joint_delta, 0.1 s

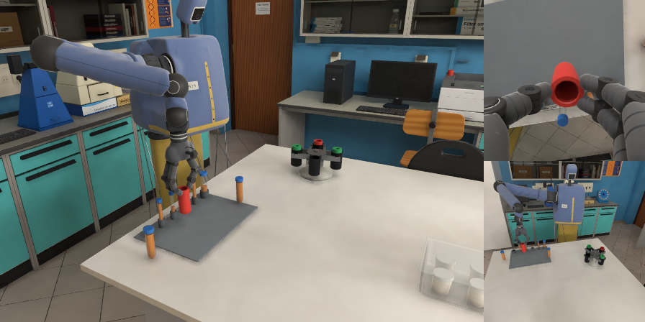R joints 124 60 -131 116 -74 9 -133, 653 -444 1072, 1 0 -100, 7 -100 0, 32, tips 0 -27 175, 15 28 178, -15 27 178. Torso joints 789. Base. Camera 1723 -1064 1666, -71 59 -38, 65 76 -2

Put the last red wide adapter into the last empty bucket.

R498444532515500529569485t500523491i500480494m500482495 T502
